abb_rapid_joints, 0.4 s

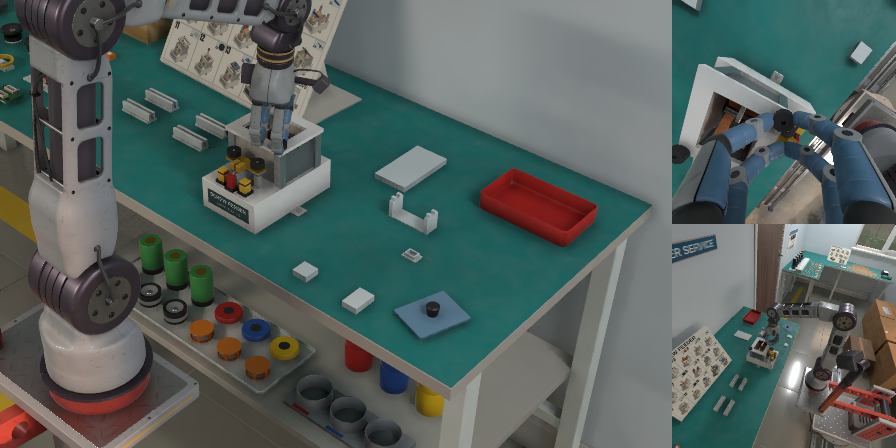R joints 4 0 112 4 70 144, 709 -11 154, -3 6 -100, -86 -51 0, 18, tips 18 -17 146, 18 17 146, -18 5 142, -18 -5 142. Torso joints 156. Base. Camera -389 -1053 1100, 62 51 -59, 64 -76 2
MoveAbsJ [3.8,-0.1,112.3,3.5,70.0,144.0], vmax, fine, tool0;
g_MoveTo 17.6;
Set_thumb [17.7,-17.1,146.5];
Set_index [18.4,16.6,146.4];
Set_middle [-18.4,5.3,141.8];
Set_ring [-18.4,-5.0,142.0];
Set_torso [155.5];
Set_base [0.0,0.0,0.0];

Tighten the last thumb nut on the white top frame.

MoveAbsJ [3.8,0.0,112.3,3.8,70.0,149.1], vmax, fine, tool0;
g_MoveTo 3.1;
Set_thumb [18.0,7.2,134.8];
Set_index [18.4,-15.6,128.8];
Set_middle [-18.4,-13.9,130.8];
Set_ring [-18.4,14.4,130.8];
Set_base [0.0,-0.1,0.0];
